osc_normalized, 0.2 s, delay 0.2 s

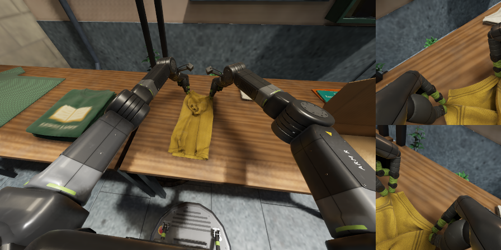R 725 -52 863, -7 25 -97, 100 9 -5, 0, tips 15 32 125, 17 48 124, 6 45 63, -10 43 56, -22 41 51. L 745 89 864, -9 -25 -96, -98 17 5, 0, tips 16 -38 125, 20 -53 126, 7 -45 62, -10 -43 56, -22 -42 51. Base. Camera 118 9 1321, 63 8 -78, 11 -99 -1

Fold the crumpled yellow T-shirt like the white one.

[0.003, 0.001, -0.002, 0.000, 0.000, 0.000, 0.99, 0.000, 0.000, 0.000, 0.000, 0.000, 0.000, 0.000, 0.000, 0.000, 0.000, 0.000, 0.000, 0.000, 0.000, 0.000, 0.003, 0.000, -0.002, 0.000, 0.000, 0.000, 1.00, 0.000, 0.000, 0.000, 0.000, 0.000, 0.000, 0.000, 0.000, 0.000, 0.000, 0.000, 0.000, 0.000, 0.000, 0.000, 0.000, 0.000, 0.000]
